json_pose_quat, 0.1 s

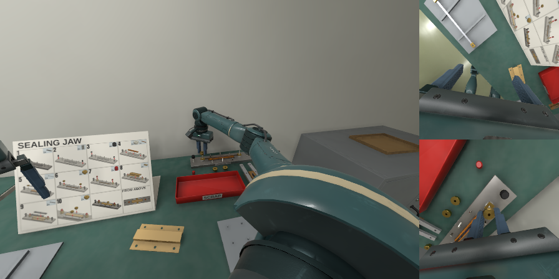R 515 -543 907, -1 -1 -100, 97 23 -1, 24. L 479 43 1088, 0 0 -100, 0 -100 0, 110. Base. Head -51 28. Camera 87 -71 1315, 55 -69 -47, -78 -63 0
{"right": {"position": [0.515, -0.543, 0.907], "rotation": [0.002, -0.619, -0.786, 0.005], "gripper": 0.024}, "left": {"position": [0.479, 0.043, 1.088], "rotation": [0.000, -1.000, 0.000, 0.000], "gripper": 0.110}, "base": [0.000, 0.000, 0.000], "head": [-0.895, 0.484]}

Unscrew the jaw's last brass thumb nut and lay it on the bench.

{"right": {"position": [0.511, -0.540, 0.943], "rotation": [0.003, -0.713, -0.701, 0.005], "gripper": 0.018}}
